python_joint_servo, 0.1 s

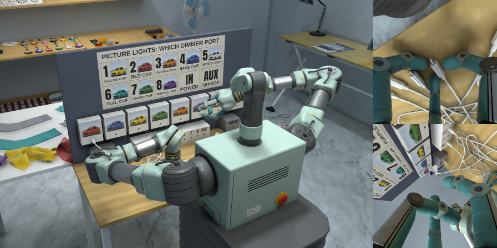R joints 126 63 -119 134 -120 32 95, 483 -141 259, 59 64 -49, -81 43 -41, 33, tips 0 28 103, 20 11 147, -20 11 147. L joints 72 23 -82 121 -146 122 141, 377 57 2, 0 0 -100, 4 100 0, 28, tips 0 22 132, 19 -11 132, -19 -11 133. Torso joints 281. Base. Camera -667 623 924, 76 -45 -47, -51 -86 0
right.servo_j([2.206, 1.105, -2.071, 2.339, -2.088, 0.566, 1.663])
right.gripper.move(0.033)
right.move_thumb(0.000, 0.028, 0.103)
right.move_index(0.020, 0.011, 0.147)
right.move_middle(-0.020, 0.011, 0.147)
left.servo_j([1.265, 0.410, -1.438, 2.115, -2.545, 2.135, 2.461])
left.gripper.move(0.028)
left.move_thumb(0.000, 0.022, 0.132)
left.move_index(0.019, -0.011, 0.132)
left.move_middle(-0.019, -0.011, 0.133)
torso.move(0.281)
base.move(0.000, 0.000, 0.000)

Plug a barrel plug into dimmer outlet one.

right.move_index(0.021, 0.012, 0.147)
left.servo_j([1.259, 0.411, -1.441, 2.115, -2.550, 2.131, 2.461])
left.move_thumb(0.000, 0.022, 0.133)
left.move_middle(-0.019, -0.011, 0.132)
